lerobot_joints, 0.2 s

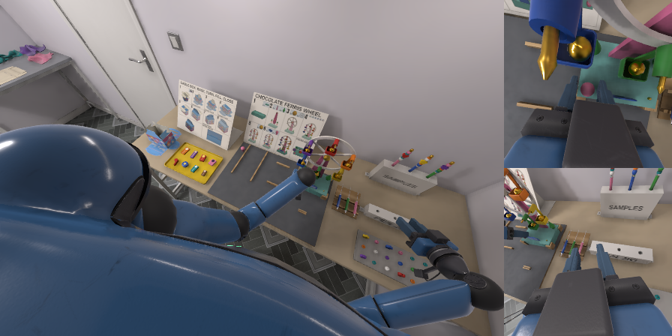R joints 47 -1 120 51 -88 -53, 481 -393 218, 80 28 -53, 33 -94 0, 33. L joints -30 17 84 -17 -76 29, 590 -4 69, 51 4 -86, -2 -100 -6, 38. Torso joints 710. Base. Camera 94 31 823, 49 24 -84, 44 -90 0
{"right_j1.pos": 47.2, "right_j2.pos": -0.6, "right_j3.pos": 120.5, "right_j4.pos": 51.2, "right_j5.pos": -88.5, "right_j6.pos": -53.0, "right_grip.pos": 35, "left_j1.pos": -30.1, "left_j2.pos": 16.6, "left_j3.pos": 84.4, "left_j4.pos": -17.4, "left_j5.pos": -75.6, "left_j6.pos": 28.7, "left_grip.pos": 41, "t1.pos": 710.4, "forward.pos": 0.0, "left.pos": 0.0, "turn_left.pos": 0.0}

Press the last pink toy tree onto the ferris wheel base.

{"right_j1.pos": 47.3, "right_j2.pos": -0.7, "right_j3.pos": 120.5, "right_j4.pos": 51.2, "right_j5.pos": -88.5, "right_j6.pos": -53.0, "right_grip.pos": 35, "left_j1.pos": -30.3, "left_j2.pos": 16.0, "left_j3.pos": 86.3, "left_j4.pos": -17.4, "left_j5.pos": -77.0, "left_j6.pos": 28.5, "left_grip.pos": 41, "t1.pos": 710.4, "forward.pos": 0.0, "left.pos": 0.0, "turn_left.pos": 0.0}
